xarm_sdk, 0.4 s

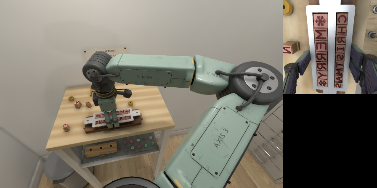R 581 40 43, 8 0 -100, -100 -1 -8, 71. Base. Camera 237 -16 475, 72 -14 -68, -19 -98 0
arm.set_servo_cartesian([580.7, 40.3, 43.4, -175.1, 0.0, -89.5])
arm.set_gripper_position(502)
base.move(0.0, 0.0, 0.0)

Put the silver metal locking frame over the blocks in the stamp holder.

arm.set_servo_cartesian([580.0, 40.8, 39.2, -175.1, 0.0, -89.5])
arm.set_gripper_position(462)
base.move(0.0, -0.2, 0.0)
